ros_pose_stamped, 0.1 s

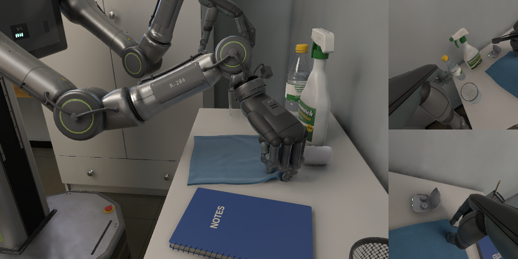R 840 -302 20, 0 0 -100, 77 -64 1, 10, tips 18 34 148, 18 73 150, 8 52 88, -12 48 79, -26 47 71. L 707 45 208, 0 0 -100, -100 0 0, 114, tips 18 13 147, 25 -124 148, 5 -124 149, -15 -125 145, -33 -123 122. Camera 757 -850 364, -15 89 -42, 99 15 -4
right_pose: {position: {x: 0.8396, y: -0.3021, z: 0.0195}, orientation: {x: 0.906, y: 0.423, z: 0.001, w: 0.003}}
right_gripper: {position: 0.0103}
right_thumb: {thumb_x: 0.0177, thumb_y: 0.0341, thumb_z: 0.1482}
right_index: {index_x: 0.0182, index_y: 0.0729, index_z: 0.1500}
right_middle: {middle_x: 0.0076, middle_y: 0.0516, middle_z: 0.0885}
right_ring: {ring_x: -0.0117, ring_y: 0.0478, ring_z: 0.0786}
right_little: {little_x: -0.0256, little_y: 0.0468, little_z: 0.0711}
left_pose: {position: {x: 0.7072, y: 0.0447, z: 0.2076}, orientation: {x: -0.707, y: 0.707, z: 0.000, w: 0.001}}
left_gripper: {position: 0.1142}
left_thumb: {thumb_x: 0.0179, thumb_y: 0.0126, thumb_z: 0.1470}
left_index: {index_x: 0.0251, index_y: -0.1241, index_z: 0.1484}
left_middle: {middle_x: 0.0048, middle_y: -0.1245, middle_z: 0.1491}
left_ring: {ring_x: -0.0149, ring_y: -0.1253, ring_z: 0.1447}
left_little: {little_x: -0.0334, little_y: -0.1230, little_z: 0.1224}

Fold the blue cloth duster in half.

right_pose: {position: {x: 0.8372, y: -0.3008, z: 0.0161}, orientation: {x: 0.906, y: 0.423, z: -0.001, w: 0.002}}
right_gripper: {position: 0.0023}
right_thumb: {thumb_x: 0.0177, thumb_y: 0.0391, thumb_z: 0.1482}
right_index: {index_x: 0.0192, index_y: 0.0648, index_z: 0.1500}
right_middle: {middle_x: 0.0071, middle_y: 0.0516, middle_z: 0.0884}
right_ring: {ring_x: -0.0118, ring_y: 0.0479, ring_z: 0.0785}
right_little: {little_x: -0.0250, little_y: 0.0470, little_z: 0.0713}
left_pose: {position: {x: 0.7077, y: 0.0445, z: 0.2073}, orientation: {x: -0.707, y: 0.707, z: 0.000, w: 0.001}}
